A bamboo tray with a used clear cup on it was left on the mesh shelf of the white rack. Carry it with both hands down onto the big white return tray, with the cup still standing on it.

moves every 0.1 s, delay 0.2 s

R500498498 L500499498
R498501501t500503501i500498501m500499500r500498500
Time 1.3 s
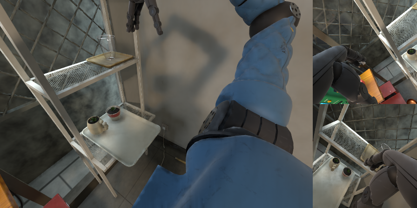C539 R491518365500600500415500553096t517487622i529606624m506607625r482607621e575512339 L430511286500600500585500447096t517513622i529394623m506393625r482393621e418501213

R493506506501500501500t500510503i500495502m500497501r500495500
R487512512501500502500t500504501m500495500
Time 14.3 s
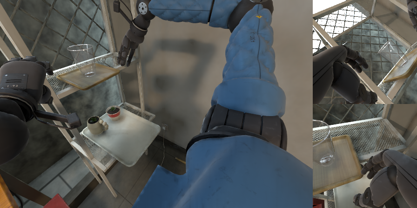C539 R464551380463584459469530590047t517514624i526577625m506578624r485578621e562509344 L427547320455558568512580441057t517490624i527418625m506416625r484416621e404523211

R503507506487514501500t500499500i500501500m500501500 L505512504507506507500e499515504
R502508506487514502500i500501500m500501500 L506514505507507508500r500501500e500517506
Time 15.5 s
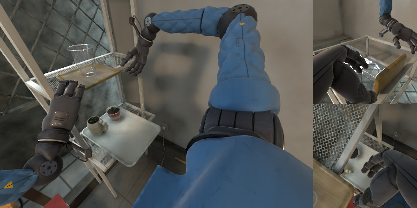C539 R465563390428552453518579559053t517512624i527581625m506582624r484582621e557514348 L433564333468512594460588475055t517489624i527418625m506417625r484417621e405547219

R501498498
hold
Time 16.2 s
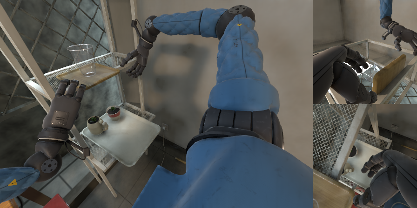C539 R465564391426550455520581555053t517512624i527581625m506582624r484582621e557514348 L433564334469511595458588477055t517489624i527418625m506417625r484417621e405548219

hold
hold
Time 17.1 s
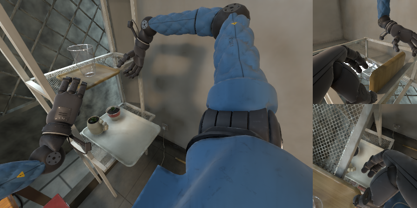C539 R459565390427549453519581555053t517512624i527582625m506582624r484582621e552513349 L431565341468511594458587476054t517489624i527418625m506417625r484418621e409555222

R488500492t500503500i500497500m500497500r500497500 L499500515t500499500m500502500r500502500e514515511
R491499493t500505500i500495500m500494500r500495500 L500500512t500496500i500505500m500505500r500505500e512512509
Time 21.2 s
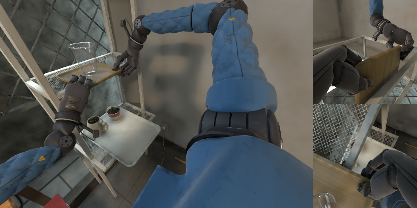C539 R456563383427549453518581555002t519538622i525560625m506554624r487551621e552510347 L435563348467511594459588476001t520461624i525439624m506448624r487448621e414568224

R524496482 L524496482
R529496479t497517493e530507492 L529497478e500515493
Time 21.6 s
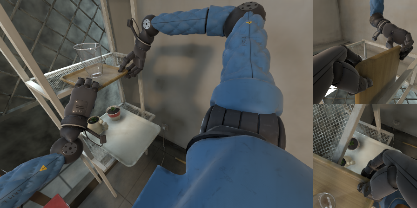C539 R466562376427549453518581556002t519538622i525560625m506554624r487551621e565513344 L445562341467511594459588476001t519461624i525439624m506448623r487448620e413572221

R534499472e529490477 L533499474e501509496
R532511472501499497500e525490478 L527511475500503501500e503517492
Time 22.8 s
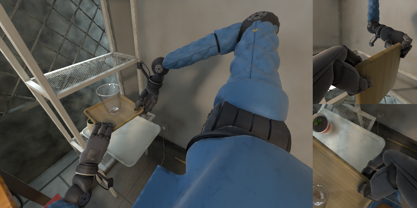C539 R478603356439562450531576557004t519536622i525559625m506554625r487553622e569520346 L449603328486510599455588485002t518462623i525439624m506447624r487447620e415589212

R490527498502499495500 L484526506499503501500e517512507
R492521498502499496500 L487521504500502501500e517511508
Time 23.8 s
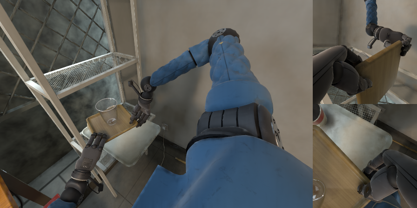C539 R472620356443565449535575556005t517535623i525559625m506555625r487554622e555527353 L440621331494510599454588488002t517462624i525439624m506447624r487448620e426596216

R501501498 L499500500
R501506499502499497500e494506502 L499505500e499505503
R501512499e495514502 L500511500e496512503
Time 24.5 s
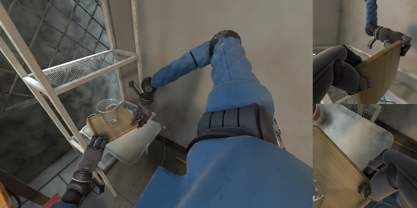C539 R474621355444566450536574556005t517535623i525559624m506555625r487554622e557529353 L442622330494510599454588488002t517462624i525439625m506447624r487447620e426596216

R501519498e496520503 L499518500e494520502
R501518499501499498500e497521503 L500517500e493520502
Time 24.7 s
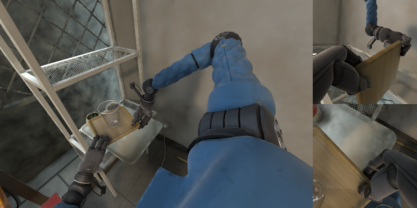C539 R475622354444565450536574556005t517535623i525559624m506555625r487554622e558530352 L443623329494510599454588488002t517462624i525439625m506447624r487447620e427597216

R501519499e497521503 L500518500e493520502
R501520498e497522503 L499518501e493521502
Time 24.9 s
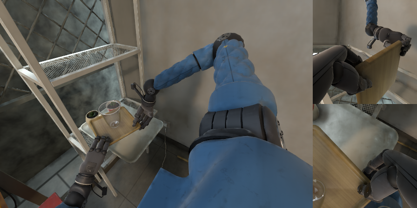C539 R476622353444565449536574556005t517535623i525559624m506555625r487554622e560531352 L444623328494510599454588488002t517462624i525439625m506447624r487447620e427597215

R501519498e498523503 L499518501e493521502
R501519499t496518493i499486494m500489493r501491495e499524502 L499518500e493521502
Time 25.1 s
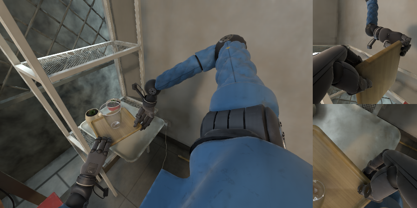C539 R478622352444565449536575556005t517535623i525559624m506555625r487554622e563532351 L446623327493510599454588488002t517462624i525439625m506447624r487447620e427597214

R502519499e500525502 L500517500e493521502
R502518499e501526502 L500517501e492521502
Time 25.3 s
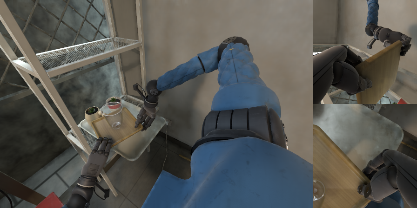C539 R479622351444565449536575556005t517535623i525559624m506555625r487554622e564532351 L447623327494510599454588488002t517462624i525439625m506447624r487447620e427596213

R502518499e503530501 L500517501e491521502
R502519498e504534501 L499518500e492522502
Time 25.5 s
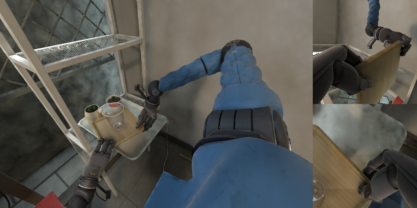C539 R481622350444565449536575556005t517535622i525558624m506554625r487554622e568536350 L449623325493510599454588488002t517462624i525439625m506447624r487447620e427598212

R502517498e501527501 L500517500t497474488e492521502
R503517498e497516502 L501516500e492521502
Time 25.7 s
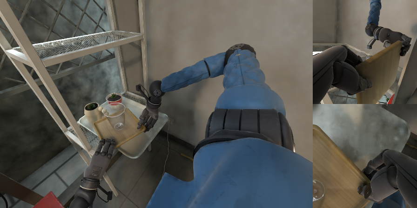C539 R482622349444565449536575556005t516535622i525558624m506555625r487554622e570536349 L451623324493511599454588488002t517462624i525439625m506447624r487447620e427596211

R503515498e495507502 L501514500e491520502
R503511498e494502501 L500510501e489519501
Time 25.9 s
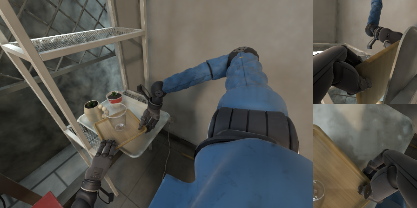C539 R484622348444565449536575556005t516535622i525558624m506555625r487555622e573538348 L452622323493510599454588488002t517462624i525439625m506447624r487448620e427597209

R503505498502499499500e497503500 L500504501e491512502
Re500505500
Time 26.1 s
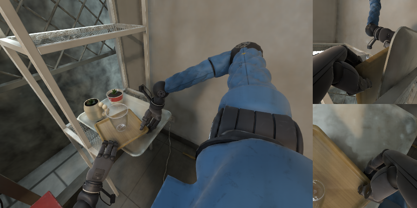C539 R486621347444565449536575556005t516535622i525558624m506555625r487554622e574535347 L454621322493510599454588488002t517462624i525439625m506447624r487447620e427597208

hold
Rt498518494i499487495
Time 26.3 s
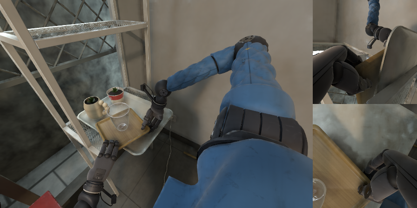C539 R488619346443565450536575556005t516535622i525558624m506555625r487554622e574531346 L456619321493510599454588488002t517462624i525439625m506447624r487447620e426598207

R502499499
hold
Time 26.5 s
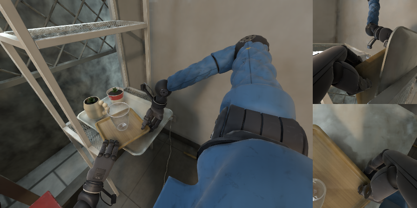C539 R488619346443565450536575556005t516535622i525558624m506555625r487554622e574531346 L456620321494510599454588488002t517462624i525439625m506447624r487447620e426598207

R502499499
R502501499502499497500 L499500502499499502500
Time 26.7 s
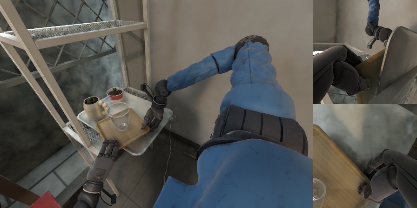C539 R488619346443565449536575556005t517535622i525558624m506554625r487554622e574531346 L456620321494510599454588488002t517462624i525439625m506447624r487447620e426598207

R502504499 L498502503
R502505499502498497500 L498503502e506504502
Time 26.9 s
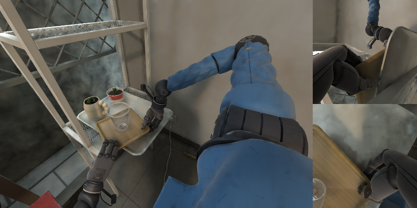C539 R488619346444566450536574557005t517535623i525558624m506555625r487554622e574532346 L456620322493511599454588487002t517462624i525439625m506447624r487448620e426598207

R503504499 L499503501e507506501
R503505499 L500503501e507505501
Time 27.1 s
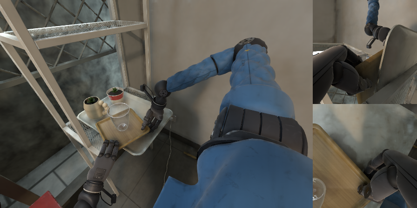C539 R488621346445566449536574557005t517535623i525558624m506555625r487555622e574534347 L455621322493511599453588487002t517462624i525439625m506447624r487448620e427599207

R503505499t498519494r501490495 L499504501e506504502
R503505499 L499504501e506504502
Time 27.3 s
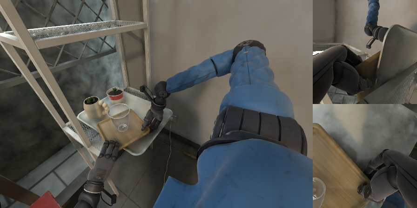C539 R488622346445566449536574557005t517534623i525558624m506555625r487555622e574535347 L455622322493511599453588487002t517462624i525439625m506447624r487448620e428600207

R503505498 L499503500e506504502
R503504498 L500503500e506503501
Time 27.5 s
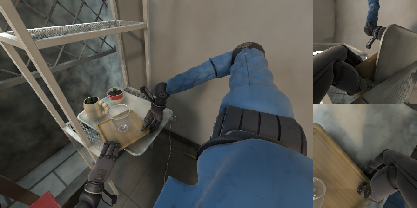C539 R488623346445566449536574557006t517534623i525559624m506554625r487554622e574536347 L455624322493511599454588487002t517462624i525439625m506447624r487447620e429601207

R502498498501500499500 L500497500e499498502
hold
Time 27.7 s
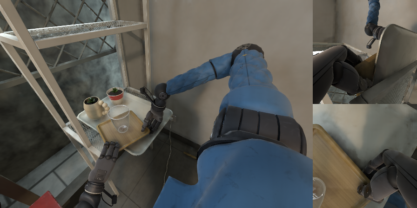C539 R487624347445566449536574557006t517534623i525559624m506554625r487553622e574538347 L455624322493510599454588488002t517462624i525438625m506447624r487447620e430602207

R501498498502499498500
L501498500500500501500
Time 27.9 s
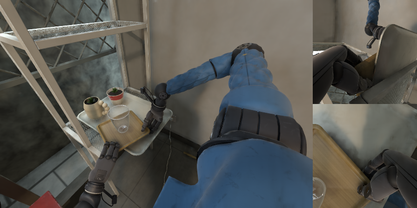C539 R488623346444565449536575556006t517534623i525558624m506554625r487554622e574536347 L455624322493511599454588487002t517462624i525439625m506447624r487448620e429601207

hold
L501497500
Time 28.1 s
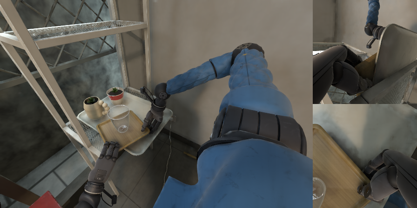C539 R487623346444566449536574557006t517534623i525558624m506554625r487554622e574537347 L455624322493511599454588487002t517462624i525439625m506447624r487448620e429601207

R503499498t498516495i499490496m500491494 Lt498483493i500509497m500501499r500502499
R503499498502499497500t498512496i500493498m500492495r501492496 L500497501t499497499i500501500m500501500r500501500
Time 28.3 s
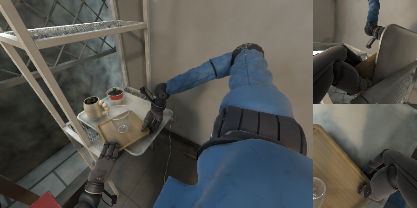C539 R487623346444566449536574557006t517534623i525558624m506554625r487554622e574537347 L455624322493511599454588487002t517462624i525439625m506447624r487448620e429601207

Rt498510497i500494498m500493495r501493497 L500496501t500501500i500499500m500499500r500499500
Rt498508498i500495499m500494496r500494497 L500494500t499501500i500498500m500498500r500498500e500501499
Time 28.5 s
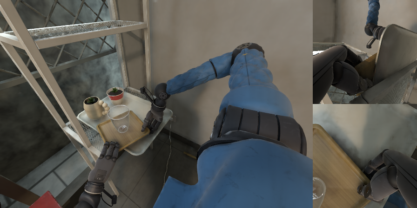C539 R488623346445566449536574557006t517534623i525559624m506555625r487554622e574537347 L455624322493511599454588487004t518463624i525439625m506447624r487448620e429601207

Rt498507499m500495497 L500494499t499498499i500499500m500499500r500499500
Rt498507498i500495498r500495498 L500494499t499498499i500499500m500498500r500498500
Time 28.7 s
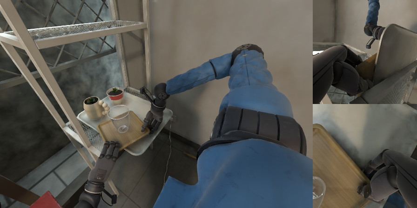C539 R488623346445567449537574557007t517534623i525560625m506555625r487554622e574537347 L455623322493511599453587487008t518466625i525438625m506447624r487447620e429601207

Rt498507498i500495498r500496498 L500494496t499503499i501495500m500493500r499493500
Rm500496498 L499495487t499510499i501489500m500486501r499487500
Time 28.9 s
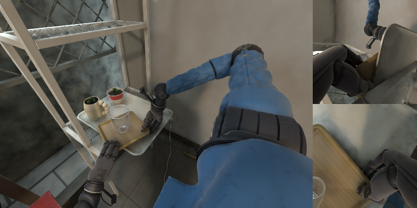C539 R488623346446567449537573557008t517533623i525560625m506555625r487554622e574537347 L455622322493511599453587487009t518467624i525437625m506446624r487446620e429601206

Rt499507499i500495499 L499497477t499516498i501485500m500488500r498483501
L500496468t499517498i501487500m500484501
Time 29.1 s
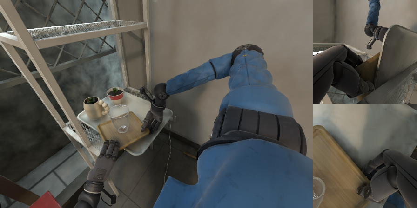C539 R488623346446567449537573557009t517532623i525560625m506555625r487554622e574537347 L455621320493511599453587487020t518472624i525432625m506439624r486440620e427602204

R503498501t500506499i500497499 L501493462t499513498i501494500m500489500r499489500
R504498503501499499500r500496498 L503489459t500503500i500499500
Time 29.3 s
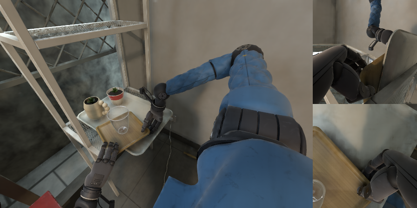C539 R488623346446567449537573558009t516532624i525560625m506555625r487554622e574537347 L455621314493511599453587487040t517483623i526422625m506430624r485429621e424602197

R505498504 L504486463t500497501i500503500
R506498505501498500500 L503488472
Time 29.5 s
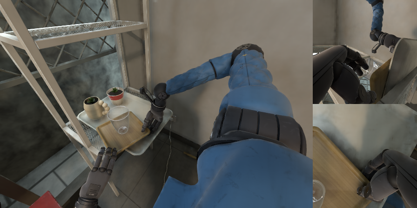C539 R488623346446568449537573558009t516532624i525560625m506555625r487554622e574537347 L455619307492511599453587486049t516488622i527420625m506424625r485425621e422603193

R507498507 L503492482t500497501
R507498507500498499500 L502496491
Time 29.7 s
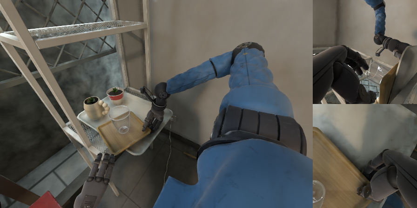C539 R489623348447568449536573559009t516532624i525560624m506555625r487554622e574535347 L456616299492511599453587486046t517485623i526423625m506423624r485423621e418603183

R506498506500498499500 Lt500499500
R506498506500498499500
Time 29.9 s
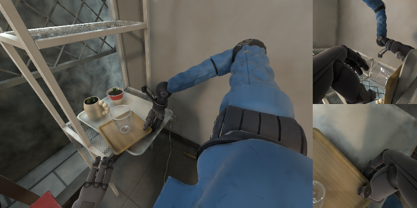C539 R491623350448567448535573559009t516532624i525560624m506555625r487554622e574533347 L457615297493511599453587487044t517484624i526423625m506423624r485423621e417603181

R506498505500498500500
R505498504
